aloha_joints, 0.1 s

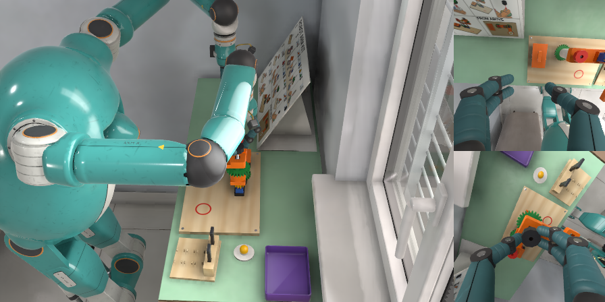R joints 106 33 -65 93 94 -99 -126, 442 23 246, -4 -1 -100, -87 -49 4, 21, tips 0 -19 144, 12 20 146, -12 19 146. L joints 91 87 -59 124 -78 92 -30, 397 269 261, 0 0 -100, 0 -100 0, 50, tips 0 34 145, 12 -33 146, -12 -33 146. Torso joints 439. Base. Camera 494 -1020 1114, -6 76 -65, 100 6 -3
[1.586, 1.516, -1.026, 2.165, -1.354, 1.606, -0.527, 0.40, 0.000, 0.034, 0.145, 0.012, -0.033, 0.146, -0.012, -0.033, 0.146, 1.845, 0.569, -1.141, 1.627, 1.633, -1.723, -2.201, 0.17, 0.000, -0.019, 0.144, 0.012, 0.020, 0.146, -0.012, 0.019, 0.146, 0.439, 0.000, 0.000, 0.000]

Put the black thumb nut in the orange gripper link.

[1.586, 1.516, -1.026, 2.164, -1.355, 1.606, -0.527, 0.40, 0.000, 0.035, 0.145, 0.012, -0.033, 0.146, -0.012, -0.034, 0.147, 1.838, 0.568, -1.144, 1.629, 1.627, -1.718, -2.200, 0.05, 0.000, 0.005, 0.133, 0.012, -0.001, 0.138, -0.012, -0.002, 0.137, 0.439, 0.000, 0.000, 0.000]
